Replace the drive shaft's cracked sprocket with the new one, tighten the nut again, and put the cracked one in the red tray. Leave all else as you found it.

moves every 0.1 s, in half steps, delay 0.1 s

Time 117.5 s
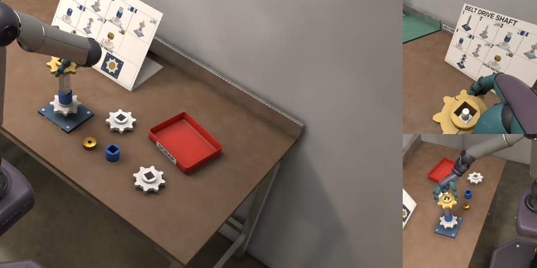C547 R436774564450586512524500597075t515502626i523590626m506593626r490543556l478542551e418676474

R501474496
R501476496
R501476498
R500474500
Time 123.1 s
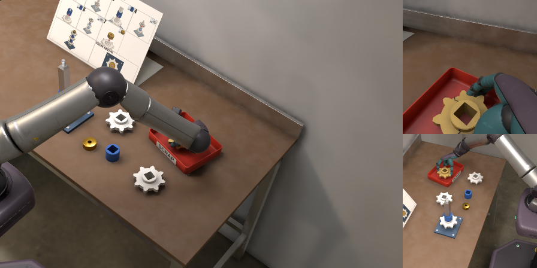C547 R533823544459586532561500579076t515500625i523589625m506592626r490543556l478542551e475723486

R496506499e500508510
R497504498
hold
hold
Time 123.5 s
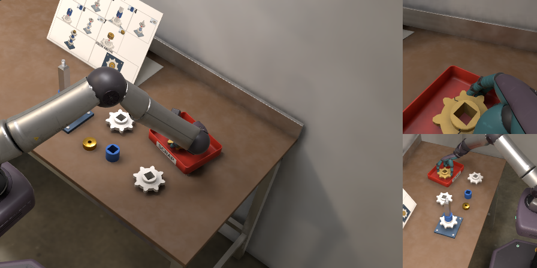C547 R533824544460586532561500579076t515500625i523589625m506592626r490543556l478542551e475723487

hold
hold
hold
R497498500
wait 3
R496500499
hold
hold
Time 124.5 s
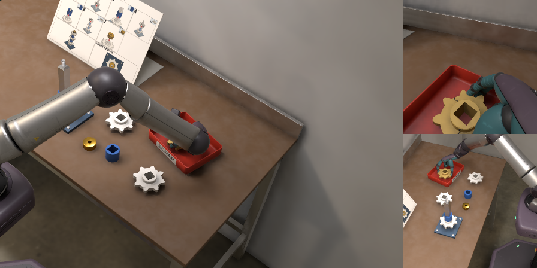C547 R533824544459586532561500579076t516500625i523589625m506592626r490543556l478542551e475723487

R498498499
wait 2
Rt500507501i501497500m499496500
Rt499500500i500501500m500499500
Rt500498500i500502500m500502500
Rt500496500i500504500m500504500
Rt500492499i500513500m500510500r500499502l500499501
Rt500492498i501512500m500510500r500496504l501498505
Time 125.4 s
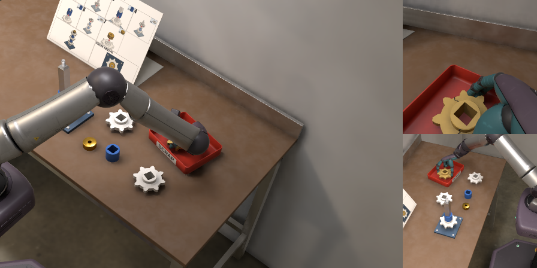C547 R533824544459586532561500579087t515494625i523595626m506597626r490543556l478542551e475723487

Rt500497499m500506499r500499505l500499503
Rr500499503l501499505
Ri500499500r500501504l500499504
hold
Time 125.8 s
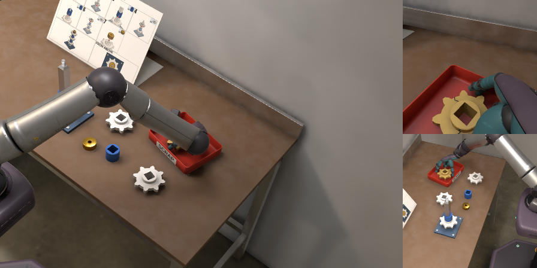C547 R533824544459586532561500579096t515491624i524602625m506603625r490541561l478540557e475723487

Rr500501503l500499502
Rr500500502
Rl501500501
Rr500499501
Rr500499501
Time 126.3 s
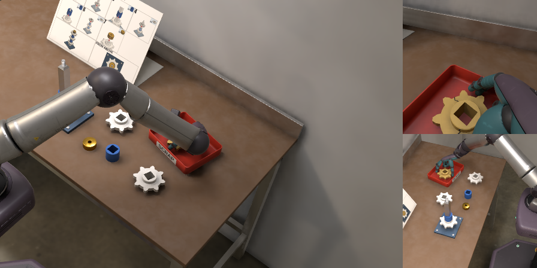C547 R533824544459586532561500579096t515491624i524602625m506603625r490541565l479539559e475723487

R498492499
R498482499r500499501
R498472499
R498462499
R498452499
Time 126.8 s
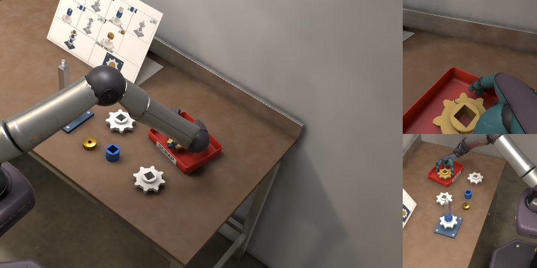C547 R533821544459586532561500579096t515491624i524602625m506603625r490540566l479539559e474721487

R500442497
R498436493
R494436485i500501500
R483448467500498500500
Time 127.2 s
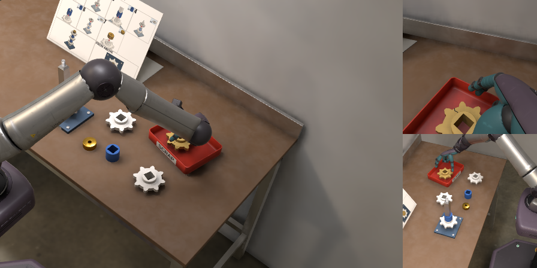C547 R532810543460586532561500579096t515491624i524603625m506603625r490540566l479539559e470715486

R471464445
R460480427500496500500
R451490415e481458468
R448496410499496502500
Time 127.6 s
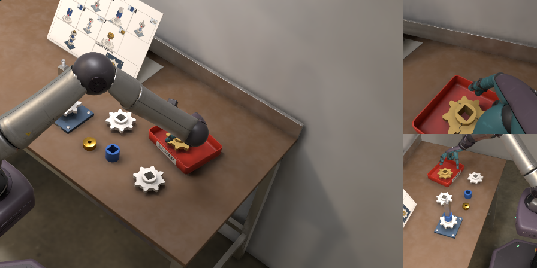C547 R527807533459586531560499580096t515491624i524603625m506603625r490540566l479539559e467707481

R447498407499496502500t500499500
R450498407
R450498407500496500500m500501501
R452496408500496500500
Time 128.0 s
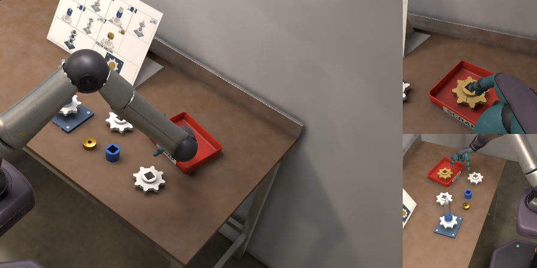C547 R518806516459586530559500581096t515490624i524603625m506603625r490540566l479539559e464701474

R454496412500494500500m500501500
R459502421
R467508435
R475518453
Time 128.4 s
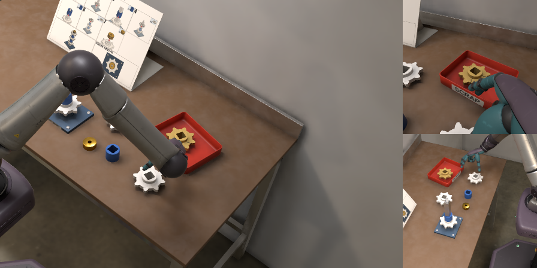C547 R512807504458586529557500582096t515490624i524603625m506604625r490540566l479539559e463698468

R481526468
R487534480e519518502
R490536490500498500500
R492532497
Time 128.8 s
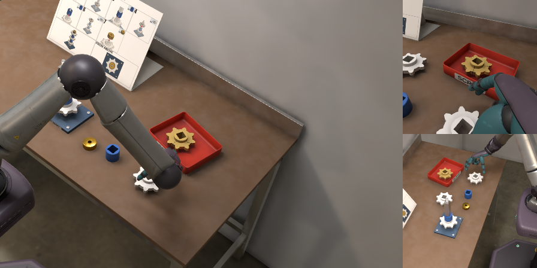C547 R509812500458586529557500582096t515490624i524603625m506604625r490540566l479539559e465700467

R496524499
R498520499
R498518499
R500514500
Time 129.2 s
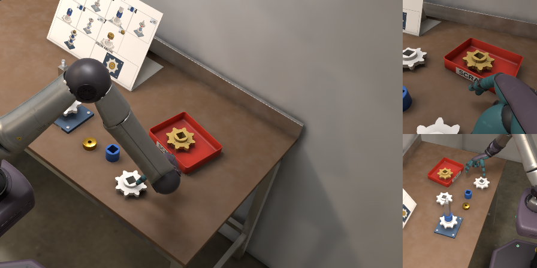C547 R509816500458586529556500583096t515490624i524603625m506604625r490540566l479539559e467702468

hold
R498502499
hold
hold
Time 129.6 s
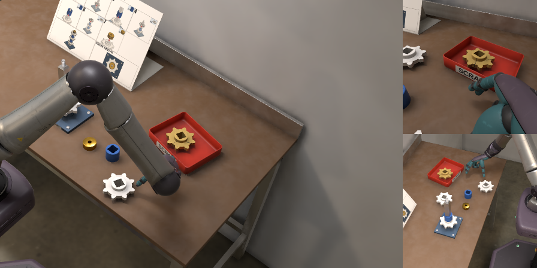C547 R509817500458586529556500583096t515490624i524603625m506604625r490540566l479539559e468703468

R491490496
R483482492
R474474488
R465474486500502500500
R453480482500504500500
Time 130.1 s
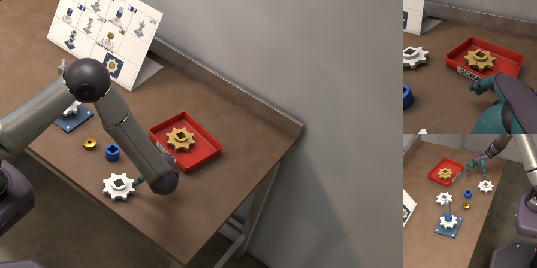C547 R507814499458586529556500583096t515490624i524603625m506604625r490540566l479539559e465699467

R441490478500506500500
R432496474500508500500
R427498470502508501500
R433500469500508500500
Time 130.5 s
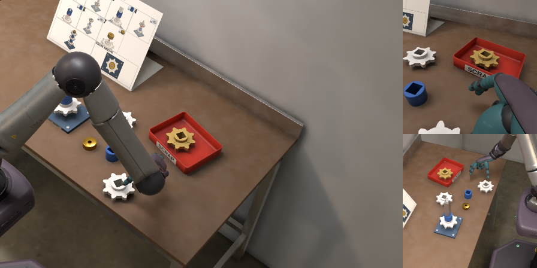C547 R497813496459586531559500580096t515490624i524603625m506604625r490540566l479539559e460694464

R441502472500508500500
R456506479
R468512486
R482516491499502502500
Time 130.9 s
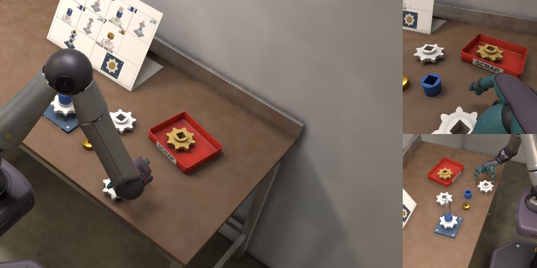C547 R488814491460586533563500578096t515490624i524603625m506604625r490540566l479539559e458692462

R491518496
R495518496
R497518498
hold
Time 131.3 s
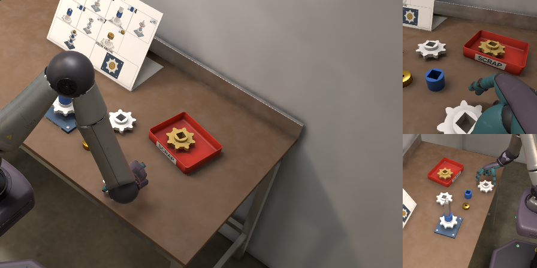C547 R487816491460586532563500577096t515490624i524603625m506604625r490540566l479539559e460693462

R498506499
hold
hold
hold
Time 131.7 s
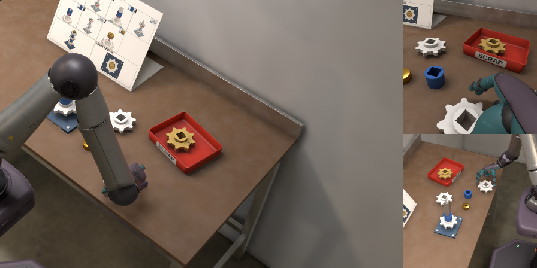C547 R487818491460586532563500577096t515490624i524603625m506604625r490540566l479539559e461694462

R498504499m500499500
R500510500
R500514500
R500516500t500501500i500499500m500499500
R501516498
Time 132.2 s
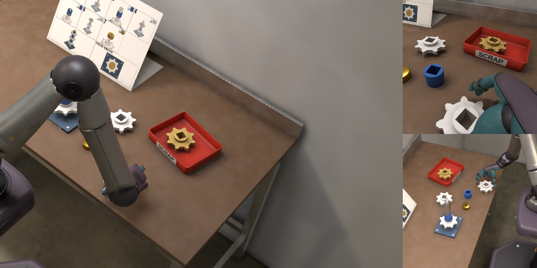C547 R487820491460586532563501578096t515491624i524602625m506603625r490540566l479539559e463696462

R501514498t500502501i500501500
R501514498t499500500i501500500m500499500
R500514500t500501500i500499500
R500514500
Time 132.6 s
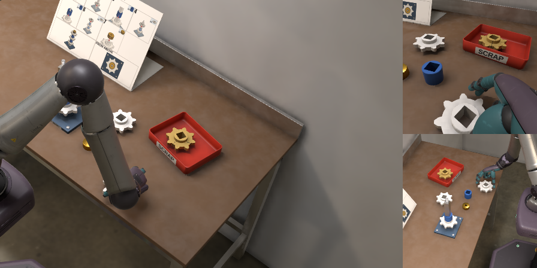C547 R487823491460586532563501577096t515492624i524602625m506602625r490540566l479539559e465698461

R500514500t500501500
hold
hold
hold
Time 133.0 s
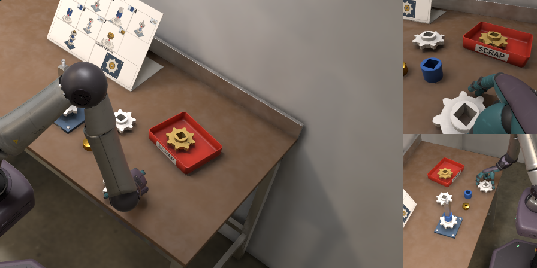C547 R487824491460586532563501577094t515492624i524601625m506602625r490540566l479539559e466699461

Rt500504500i500495500m500494500
hold
Ri500495500m500494500
Ri500495500m500494500
Ri500495500m500495500
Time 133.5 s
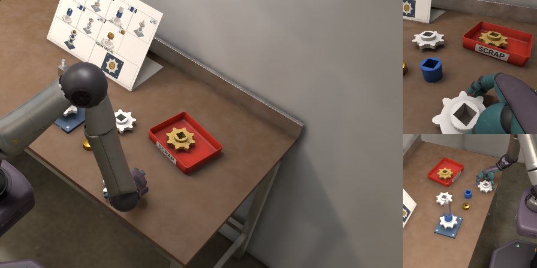C547 R487824491460586532563501577083t515497625i523595625m506595625r490540566l479539559e466699461

Rt500501499i500495500m500495500
Rt500504500i500495500m500495500
Rt500501500i500495500m500500501
Rt500502500i500499500m500499500
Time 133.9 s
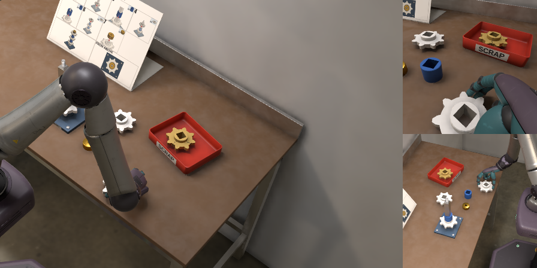C547 R488824491460586532563500577079t515497624i523589625m506592626r490540566l479539559e466699461

Rt500511501i500497500m500496500r500501499l500500499
R498500499t501519501i500494500m500491499r500500497l500500497
Rt501524501i500491500m500489499
Rt501522501r500500497
Rt501522500i500489500m499487498r500500497l501501498
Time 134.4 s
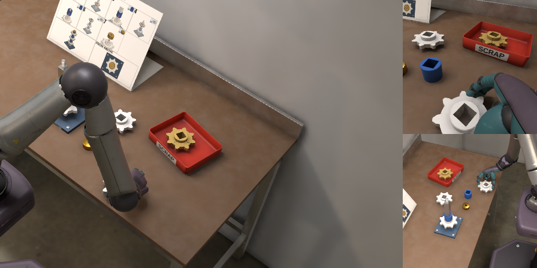C547 R488825491460586532563500577075t515500625i523588625m507591625r490540561l479540555e466699461

Rr500500497l501501498
Rr500500497l501501498
Ri500490500m499487499r500500497l500500498
hold
Rr500501498l500500498
R498496499
R498490499
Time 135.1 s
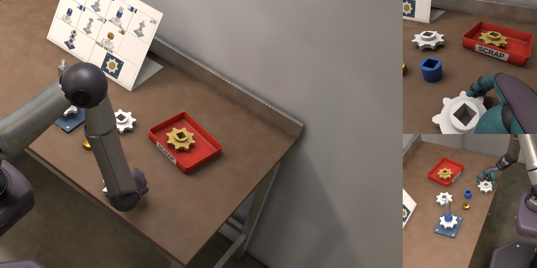C547 R488824491460586532563501577075t515500625i523588625m507591625r491541558l479540552e466699461

R498482499r499501499l500501499
R497474500e482484507
R496466499e475478506
R496460499r500501499l500501499e471474505
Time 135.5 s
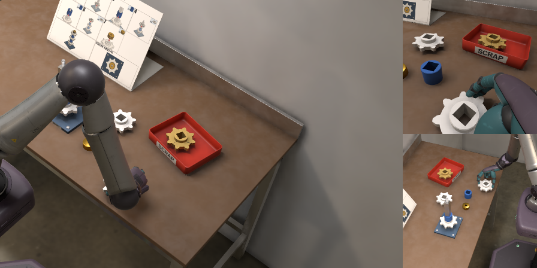C547 R487821491460586532563500577074t515500625i523588625m507591625r490542557l478541552e464697462

R495452504
R492442511500498500500
R483436522500496500500
R476430535500492500500
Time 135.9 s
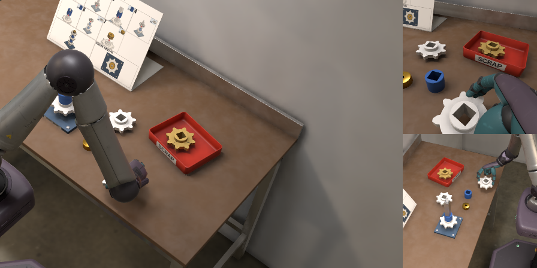C547 R486811493460586532562500578074t515500625i523588625m507591625r490542556l478542551e456690463

R467428543502490501500
R463426552502488501500
R459424554500488500500
R458424559500488500500
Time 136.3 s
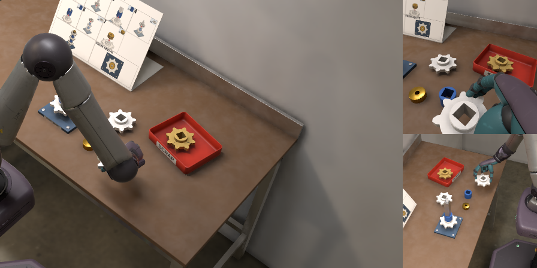C547 R481800500458586530558500582074t515500625i523588625m507591625r490542556l478542551e444683464

R458422559500488500500
R461420558502488501500
R461420558500488500500
R461420558500488500500
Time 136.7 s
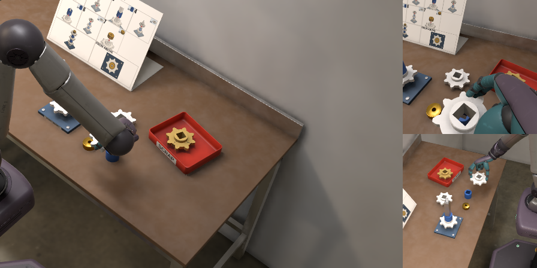C547 R474788510456586527552501585074t515500625i523588625m507591625r490542556l478542551e430677463

R459420557501488498500
R458422559503488500500
R454424561502488501500
R453424562502488501500
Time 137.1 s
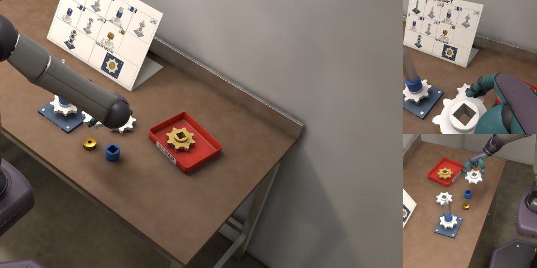C547 R467775520454586524546500589074t515500625i523588625m507591625r490542556l478542551e419674460

R451426561500488500500
R454428561500488500500
R453438562500488500500
R451450568502488501500
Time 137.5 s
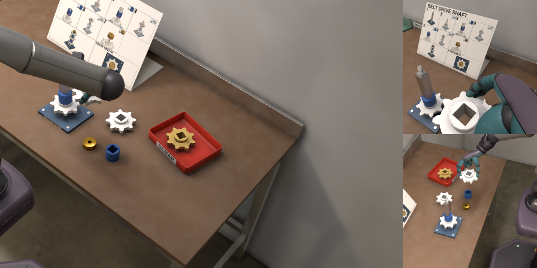C547 R459763531453586520540500592074t515500625i523588625m507591625r490542556l478542551e412672457

R448466576502490501500
R443478582502488501500
R440488582500488500500
R437494580500488500500
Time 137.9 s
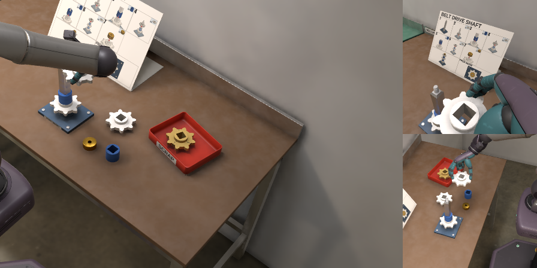C547 R450759544451586517533500594074t515500625i523588625m507591625r490542556l478542551e411672458

R440496575500490500500
R447496570503492500500
R456496562503492500500
R463498552
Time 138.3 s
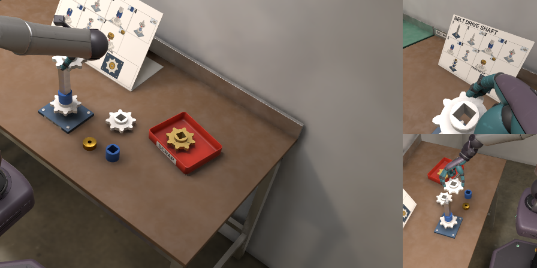C547 R441759556450586514528500596074t515500625i523588625m507591625r490542556l478542551e413673462

R470500540500494500500
R476502532500494500500
R481502525
R485502519
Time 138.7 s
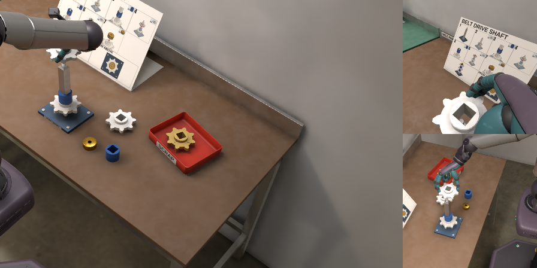C547 R436759563450586512524500597074t515500625i523588625m507591625r490542556l478542551e415674465

R490506513
R494508508
R496510502
R498512499
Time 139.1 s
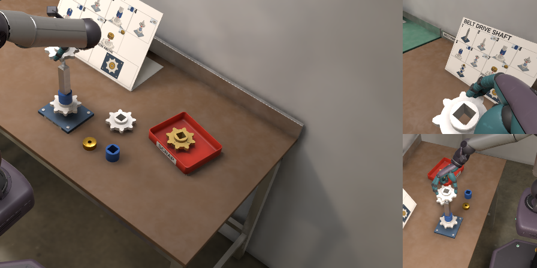C547 R435761565450586513524500597074t515500625i523588625m507591625r490542556l478542551e416674467

R500510497t499522500i501491500m498487498r500501499
hold
hold
hold
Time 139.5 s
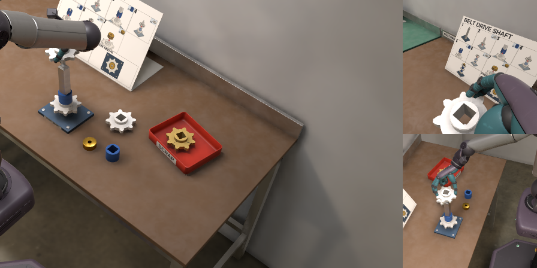C547 R435762565450586513524500597066t514505625i524580625m505591625r490543555l478542551e416674467

Rt501517500i499496500m500486499
hold
hold
R500498497t500519499i499497500m501482498
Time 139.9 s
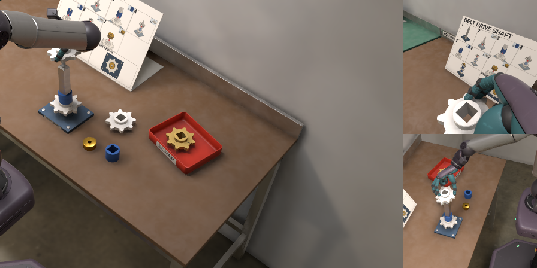C547 R435762565450586513524500597065t515505625i523578625m504591625r490543555l478542551e416674467

R501498496
hold
hold
R502500494504498505500
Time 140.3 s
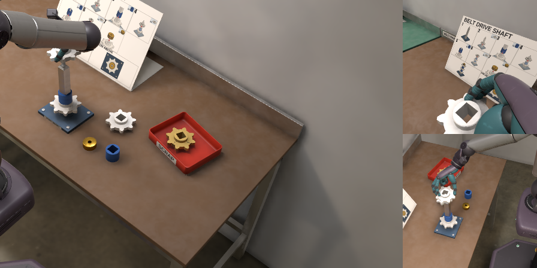C547 R435762565450586513524500597065t515505625i523577625m504591625r490543555l478542551e416674467

R502502494507494508500
R502504491509494512500
R502502491509494512500
R502502491510494513500
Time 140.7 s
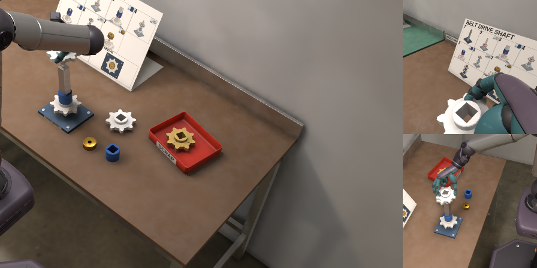C547 R435763564444582515521497598065t515505625i523577625m504591625r490543555l478542551e419675468

R503502492510494513500t499519499m501483498
R502504494510494513500
R501502496509494512500
R501506496506494509500
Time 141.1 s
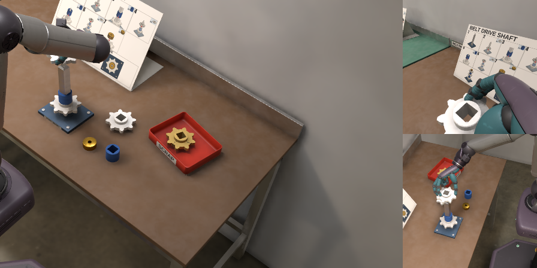C547 R435763564439577517519493598065t514505625i523577625m505591625r490543555l478542551e422676470

R500508497
R500512497
R500512497
R501514496
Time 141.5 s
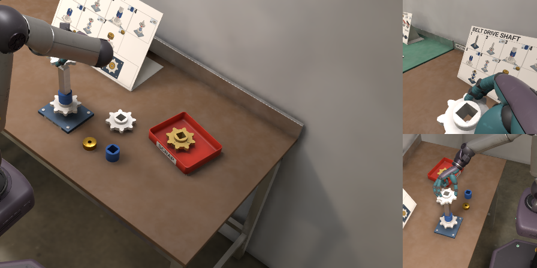C547 R435766564437576516517493598065t514505625i523577625m505591625r490543555l478542551e424677471

R501514496
R501514496
R500514497
hold
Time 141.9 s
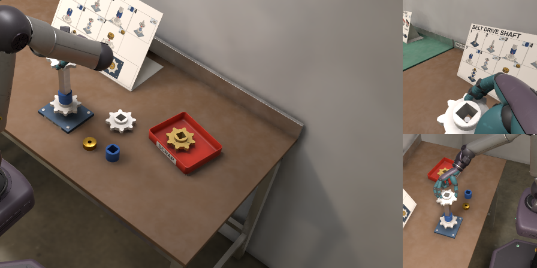C547 R435768564437576517517493598065t514505625i523577625m505591625r490543555l478542551e426677472

hold
hold
hold
R498502499502504501500
R498506499
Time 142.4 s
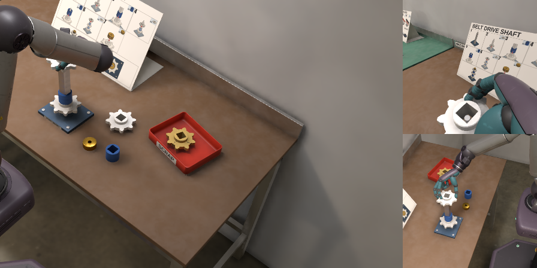C547 R435769564437576517517493598065t514505625i523577625m505591625r490543555l478542551e426677473

R498508499500504503500
R498508499
R498508499
R500508497
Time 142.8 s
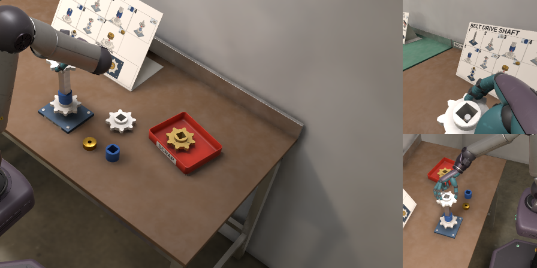C547 R435770564436575518519493598065t514505625i523577625m505591625r490543555l478542551e427678473

R500508497
R500506497
R500506497
R500508497
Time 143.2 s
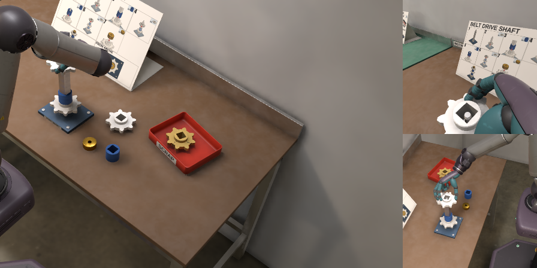C547 R435772564436575518519493598065t514505625i523577625m505591625r490543555l478542551e427678474

R500508497
R500508497
R500506497
R500508497
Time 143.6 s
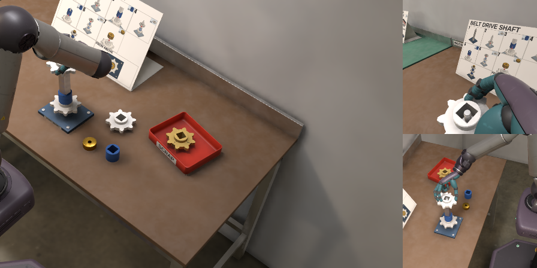C547 R435773564436575518519493598065t514505625i523577625m505591625r490543555l478542551e428678475

R500508497
R500510497
R500510497
R498512499
